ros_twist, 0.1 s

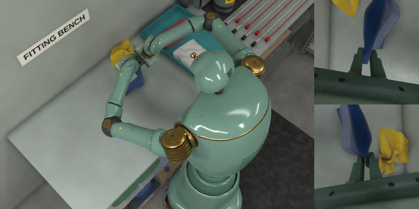R 622 -50 926, 38 14 -91, 92 1 39, 12. L 619 64 929, 38 -11 -92, -92 1 -39, 16. Base. Camera -160 648 2330, 34 -36 -87, -72 -69 1

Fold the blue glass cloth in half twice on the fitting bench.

right_twist: {linear: {x: 0.021, y: 0.002, z: -0.007}, angular: {x: -0.01, y: -0.04, z: -0.01}}
right_gripper: {position: 0.010}
left_twist: {linear: {x: 0.028, y: 0.000, z: -0.005}, angular: {x: 0.02, y: -0.05, z: -0.01}}
left_gripper: {position: 0.013}
cmd_vel: {linear: {x: 0.000, y: 0.000}, angular: {z: 0.00}}
